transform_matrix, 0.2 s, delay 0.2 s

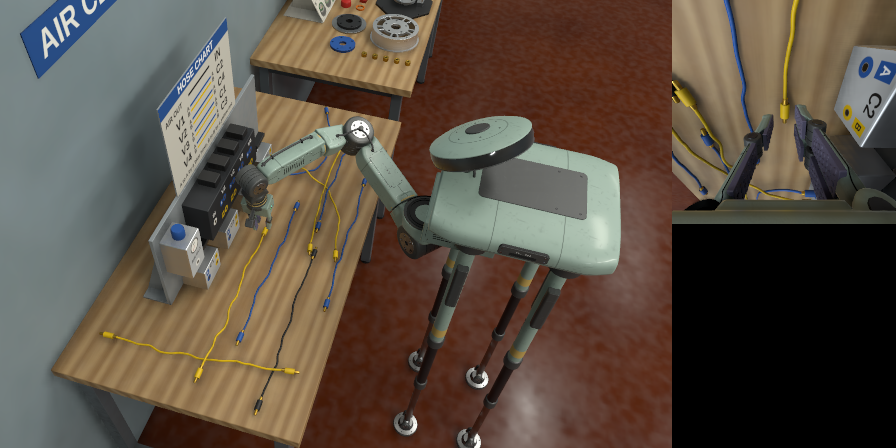R 713 40 72, 0 -21 -98, 100 3 0, 27. Base. Camera 216 1169 1528, 15 -63 -76, -96 -28 4
matrix: -0.027 1.000 0.005 0.713 0.977 0.027 -0.212 0.040 -0.212 -0.001 -0.977 0.072; gripper: 0.027
base: 0.000 0.000 0.000

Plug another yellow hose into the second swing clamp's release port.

matrix: -0.096 0.995 0.022 0.715 0.973 0.099 -0.208 0.040 -0.209 0.002 -0.978 0.032
